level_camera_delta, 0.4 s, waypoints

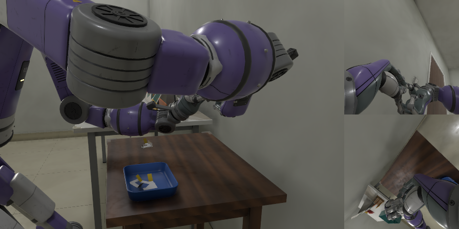R 127 103 675, -29 -6 95, 4 100 8, 15, tips 15 31 124, 24 61 125, 6 61 125, -10 40 65. L 104 100 688, 40 -13 -91, -56 75 -35, 0, tips 15 -40 124, 23 -54 125, 6 -54 125, -10 -44 55. Base. Camera 331, 0 23 97, 100 0 0

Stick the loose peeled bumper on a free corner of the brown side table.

R500500500500500500485t501508497i499495498m500494497r500500495 L500500500t501490496i499505498m500505497r500500500 B500500500
